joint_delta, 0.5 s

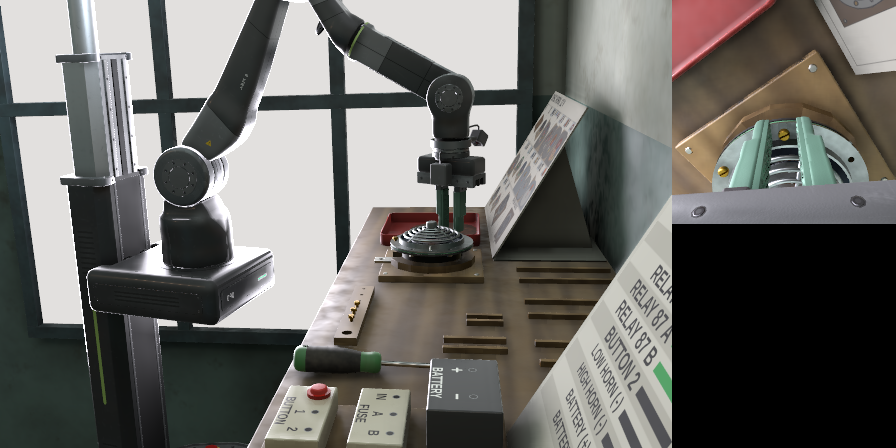R joints -8 39 81 0 60 -65, 583 12 64, 0 0 -100, 96 -28 0, 19. Torso joints 424. Base. Camera 893 -1253 378, -38 90 -23, 92 38 -4

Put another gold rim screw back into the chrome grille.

R541461487500552542500 B500500500
